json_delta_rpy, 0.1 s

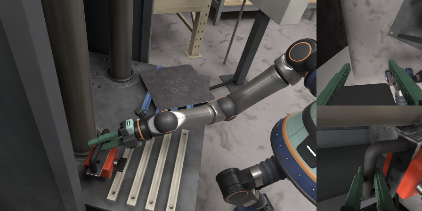R 701 -224 685, 91 -12 -40, -37 20 -90, 19. L 495 346 787, 0 0 -100, 0 -100 0, 80. Camera 712 272 1334, -27 -67 -69, -96 28 10

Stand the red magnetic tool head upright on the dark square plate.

{"right": {"position": {"x": -5.0, "y": -2.8, "z": 0.8}, "grip": 0.00}}
